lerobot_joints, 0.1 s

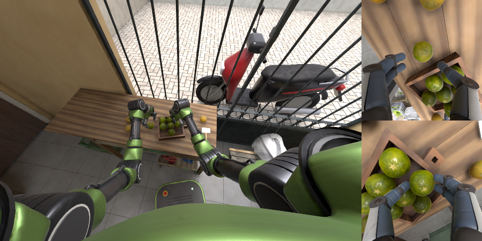R joints -17 17 88 14 -78 152, 571 -59 66, -12 -12 -99, -70 -69 17, 46, tips 0 -32 145, 12 31 147, -12 31 146. L joints -6 18 89 19 -80 143, 600 146 78, -10 9 -99, 72 -68 -13, 65, tips 0 41 145, 12 -41 147, -12 -41 146. Torso joints 633. Base. Camera 103 -10 845, 53 -8 -85, -15 -99 0
{"right_j1.pos": -16.6, "right_j2.pos": 16.8, "right_j3.pos": 88.2, "right_j4.pos": 13.9, "right_j5.pos": -78.0, "right_j6.pos": 152.5, "right_grip.pos": 37, "right_thumb_x.pos": 0.0, "right_thumb_y.pos": -32.2, "right_thumb_z.pos": 145.2, "right_index_x.pos": 11.5, "right_index_y.pos": 31.3, "right_index_z.pos": 146.6, "right_middle_x.pos": -11.5, "right_middle_y.pos": 31.2, "right_middle_z.pos": 146.3, "left_j1.pos": -5.6, "left_j2.pos": 17.8, "left_j3.pos": 88.6, "left_j4.pos": 19.3, "left_j5.pos": -80.2, "left_j6.pos": 143.4, "left_grip.pos": 51, "left_thumb_x.pos": 0.0, "left_thumb_y.pos": 41.2, "left_thumb_z.pos": 145.1, "left_index_x.pos": 11.5, "left_index_y.pos": -40.6, "left_index_z.pos": 146.7, "left_middle_x.pos": -11.5, "left_middle_y.pos": -40.5, "left_middle_z.pos": 146.3, "t1.pos": 633.1, "forward.pos": 0.0, "left.pos": 0.0, "turn_left.pos": 0.0}

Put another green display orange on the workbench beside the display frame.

{"right_j1.pos": -14.6, "right_j2.pos": 17.4, "right_j3.pos": 90.4, "right_j4.pos": 14.9, "right_j5.pos": -81.4, "right_j6.pos": 150.8, "right_grip.pos": 25, "right_thumb_x.pos": 0.0, "right_thumb_y.pos": -24.1, "right_thumb_z.pos": 143.9, "right_index_x.pos": 11.5, "right_index_y.pos": 23.9, "right_index_z.pos": 145.5, "right_middle_x.pos": -11.5, "right_middle_y.pos": 26.1, "right_middle_z.pos": 145.3, "left_j1.pos": -7.5, "left_j2.pos": 16.8, "left_j3.pos": 92.1, "left_j4.pos": 24.0, "left_j5.pos": -84.8, "left_j6.pos": 137.4, "left_grip.pos": 52, "left_thumb_x.pos": 0.0, "left_thumb_y.pos": 41.5, "left_thumb_z.pos": 145.1, "left_index_x.pos": 11.5, "left_index_y.pos": -41.1, "left_index_z.pos": 146.7, "left_middle_x.pos": -11.5, "left_middle_y.pos": -40.9, "left_middle_z.pos": 146.3, "t1.pos": 633.1, "forward.pos": 0.0, "left.pos": -0.1, "turn_left.pos": 0.0}
